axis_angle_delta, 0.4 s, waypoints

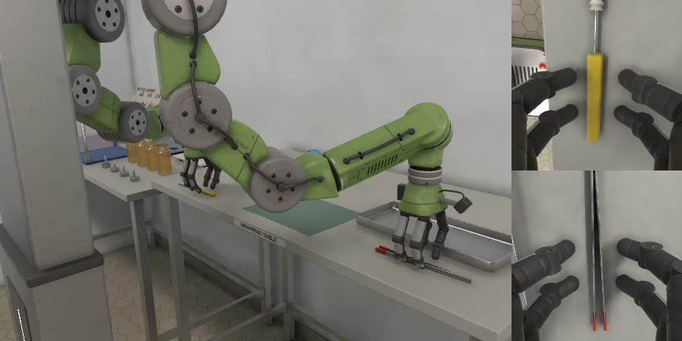R 479 -355 903, -1 0 -100, -100 -4 1, 34, tips 18 -25 146, 18 25 147, -18 25 147, -18 -25 147. L 417 352 903, 0 0 -100, 100 7 0, 34, tips 18 25 147, 18 -25 146, -18 -25 146, -18 25 146. Base. Camera -278 -821 1321, 59 76 -27, 78 -62 -4

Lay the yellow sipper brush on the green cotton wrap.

right position: 0.0 0.1 -1.0; gripper: 3.5; index: 0.0 0.0 0.0; middle: 0.0 0.0 0.0; ring: 0.0 0.0 0.0
left position: 0.0 -0.1 -1.0; gripper: 3.4; index: 0.0 0.0 0.0; middle: 0.0 0.0 0.0; ring: 0.0 0.0 0.0
base: 0.0 0.0 0.0
